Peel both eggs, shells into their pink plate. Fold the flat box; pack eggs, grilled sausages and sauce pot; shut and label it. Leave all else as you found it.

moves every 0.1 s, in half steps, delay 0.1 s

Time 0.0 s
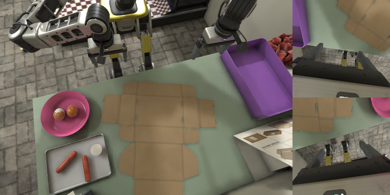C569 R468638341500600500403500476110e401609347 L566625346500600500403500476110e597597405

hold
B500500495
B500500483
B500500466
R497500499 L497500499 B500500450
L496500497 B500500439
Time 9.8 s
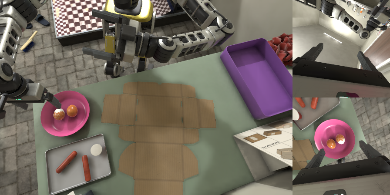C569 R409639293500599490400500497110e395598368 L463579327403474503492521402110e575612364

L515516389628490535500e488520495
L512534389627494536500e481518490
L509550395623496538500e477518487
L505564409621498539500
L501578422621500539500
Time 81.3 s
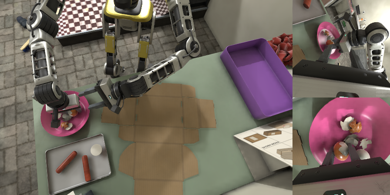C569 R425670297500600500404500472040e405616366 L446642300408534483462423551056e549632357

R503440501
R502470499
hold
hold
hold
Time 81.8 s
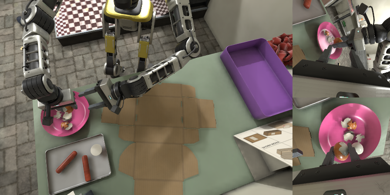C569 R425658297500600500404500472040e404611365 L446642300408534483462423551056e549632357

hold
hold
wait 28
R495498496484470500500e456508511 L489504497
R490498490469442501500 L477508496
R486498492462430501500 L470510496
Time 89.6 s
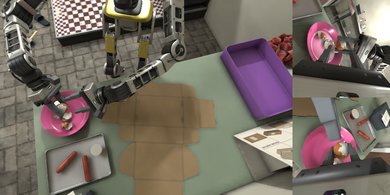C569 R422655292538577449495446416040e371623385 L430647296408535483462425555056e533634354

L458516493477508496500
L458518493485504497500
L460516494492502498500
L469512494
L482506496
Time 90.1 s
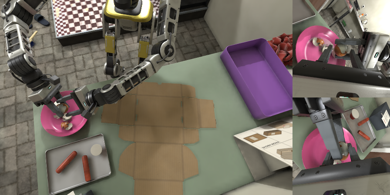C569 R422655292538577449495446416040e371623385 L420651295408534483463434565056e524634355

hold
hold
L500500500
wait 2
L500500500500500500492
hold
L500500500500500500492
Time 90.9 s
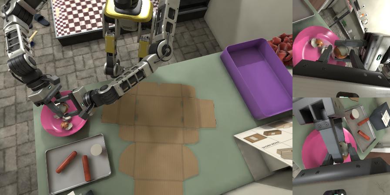C569 R422655292538577449495446416040e371623385 L419652294408535483463434565052e521634355

L500500500500500500492
L498498501500500500492
hold
L500498500500502500492
hold
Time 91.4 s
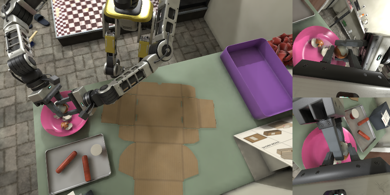C569 R422655292538577448495446416040e371623385 L419652294408535483463434565043e521634355

hold
L498500501
hold
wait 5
L500500500498500501500
hold
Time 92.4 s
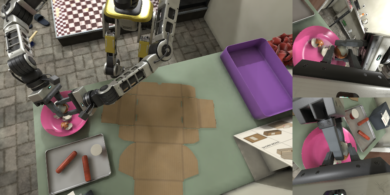C569 R422655292538577448495446416040e371623385 L419652294408535483463433565042e520634355

hold
hold
hold
hold
hold
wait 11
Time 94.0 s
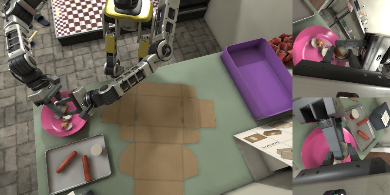C569 R422655292538577448495446416040e371623385 L419652294408535483463433565042e521634355

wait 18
L498500501
hold
hold
hold
hold
hold
hold
hold
R497500499502498499505
R495502498
R492504498
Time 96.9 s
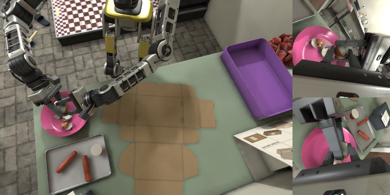C569 R422655292538577449495446416040e371623385 L419652294408535483463433565042e520634355

R490504499
R487504498
R485506497501502502500
R484506495
R482506496
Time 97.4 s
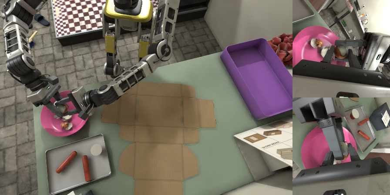C569 R421655292539577449495446416040e371623386 L418652294408535483463434565042e520634355

R482506496
hold
hold
hold
hold
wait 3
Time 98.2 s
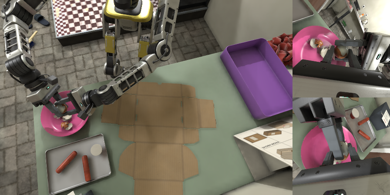C569 R421655292539576449495446416040e370623386 L418652294408534483463434565042e519634355

hold
hold
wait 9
L507496501500500500504
hold
hold
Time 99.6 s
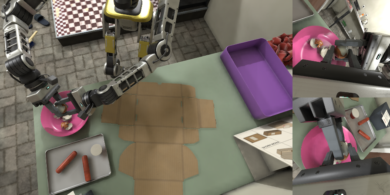C569 R421655292539577449495446416040e370623386 L418652295408534482463434565042e519634355

hold
hold
hold
hold
hold
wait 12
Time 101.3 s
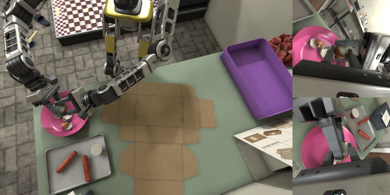C569 R421655292539577449495446416040e370623386 L418652294408534482463434565041e519634355

hold
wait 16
R481508494
R478510494
R473510492
R468510492 L509496500
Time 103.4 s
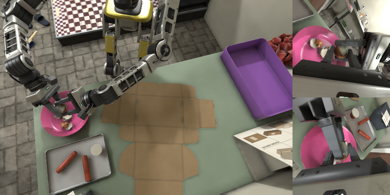C569 R420656292540576449496446416040e370623386 L418652294408534482463434565041e519634355

R468512492 L510496501500502500490
R477510495 L509498500500502500495
R474510494499502503505
R471510493
R481506494501502502505 L509496500500500500505
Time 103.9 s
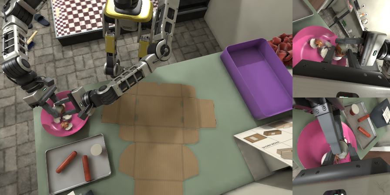C569 R417657291539577449496446416039e370624386 L418652295408534483463434566040e519634355

R492504498501502502505 L506498499
R500500500500500500505
hold
R500498500500500500505
hold
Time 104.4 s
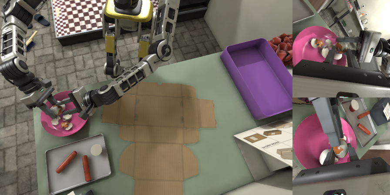C569 R414658291538577449495447416037e370624387 L419652295408534483463434566035e520634355

hold
hold
hold
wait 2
R500500500500500500505
hold
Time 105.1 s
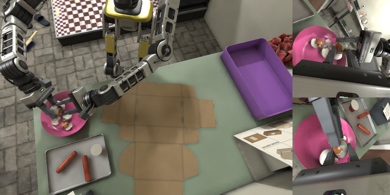C569 R414658291538577449495447416036e370624386 L419652294408534483463434566035e520634355

hold
hold
hold
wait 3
R500500500500500500507 L500500500500500500535
hold
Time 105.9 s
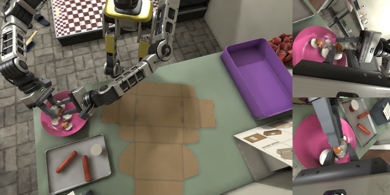C569 R414658291538577449495447416036e370624386 L419652294408534483463434566035e520634355

hold
hold
hold
L510496501
L525490504
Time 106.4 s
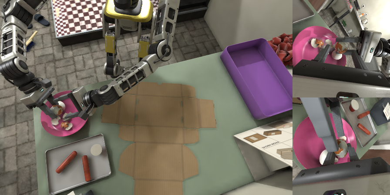C569 R414658291538577449495447415037e370624386 L419651295408534483463434566070e521634355

R505498502 L535488506
R511496503 L538488507e546498497
R514494504 L536488508
R515492503 L536486508
R513494502 L526490506
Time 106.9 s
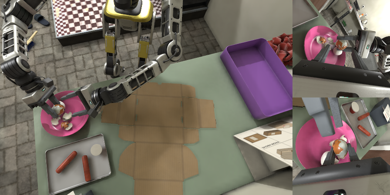C569 R416657291538577449495447415036e370624386 L428648296408534483463434566070e530634354

L513496502
hold
hold
hold
hold
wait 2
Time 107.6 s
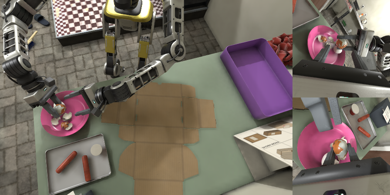C569 R418657291538577449495447415036e370623386 L431648297408534483463434565070e534634355

hold
hold
hold
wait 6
R509502509509480516500 L532474505511496503500
R519506517518460533500 L565448510521492505500
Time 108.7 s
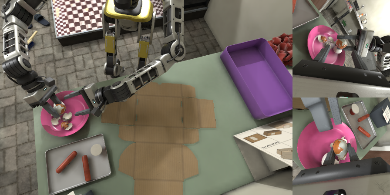C569 R417657292538578450497447415036e370623386 L431647297408534483463433565070e534634355

R525504521524452539500 L586442512523492505500
R520506521524452539500 L584454516520494503500
R516506521524452539500 L554474511513496502500
R516504521522452540500 Le522490502
R515504519522452540500
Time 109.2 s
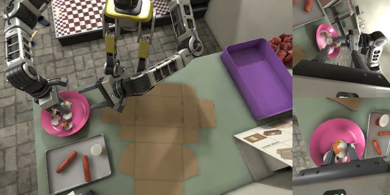C569 R423658297521596483550474417036e383615374 L449636300408534483462423551070e551631357

R514506517523456538500
R511520512516470525500
R506538506508484514500
R499544503503494505500
R501534502 L500500500
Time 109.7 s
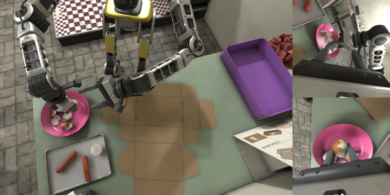C569 R425664300500600500574500433036e398611367 L448636299408534483462423551070e552630356

R500526500
R500524500
R500514500
hold
hold
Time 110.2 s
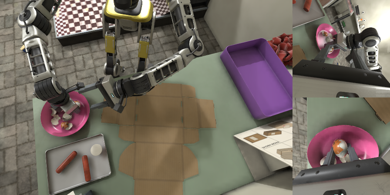C569 R426670300500600500574500433036e399614367 L448636299408534483462423551070e552630356

hold
R500500500500500500520
hold
hold
R500498500
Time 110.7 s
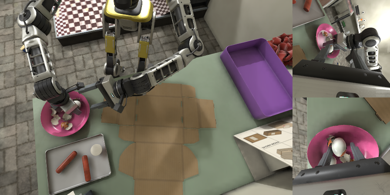C569 R425670300500600500574500433056e399614367 L449636299408534483462423551070e552630356

R502488499
R502474499e497482499
R502456499e498472496
R499442498e498466496
R499428498
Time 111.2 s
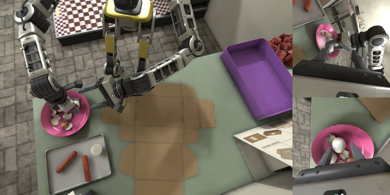C569 R426663300500600500574500433056e398611367 L449636299408534483462423551070e552630356

R498424501
R500432500
R500448500
R500472500
hold
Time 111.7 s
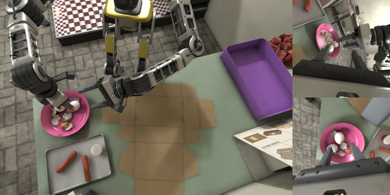C569 R426646300500600500574500433056e399602366 L449636299408534483462423551070e552630356

R500500500
hold
R500506500500500500496
R500534504500508500500
R501566511500518500500
R502572512500518500500
